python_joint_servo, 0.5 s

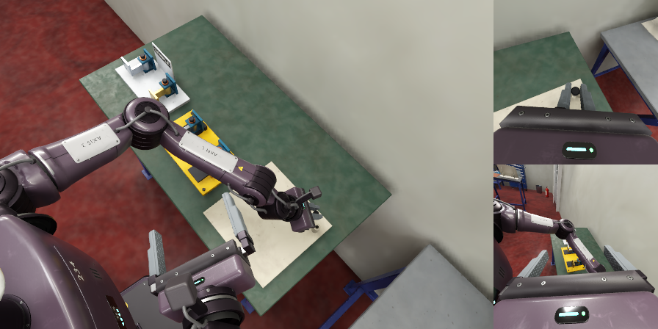R joints 72 46 -8 144 -77 17 -75, 319 -22 1461, 31 88 -36, 93 -20 30, 110. L joints 76 13 -100 74 -32 -32 -69, 651 -71 1018, 64 -28 -71, -41 -91 0, 17. Torso joints 885. Camera 289 -165 1929, 28 33 -90, 81 -59 4
right.servo_j([1.249, 0.801, -0.142, 2.512, -1.344, 0.302, -1.310])
right.gripper.move(0.110)
left.servo_j([1.322, 0.223, -1.748, 1.283, -0.551, -0.563, -1.209])
left.gripper.move(0.017)
torso.move(0.885)

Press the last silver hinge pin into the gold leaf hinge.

right.servo_j([1.247, 0.803, -0.140, 2.512, -1.344, 0.303, -1.311])
left.servo_j([1.336, 0.571, -1.713, 1.654, -0.635, -0.720, -1.069])
left.gripper.move(0.000)
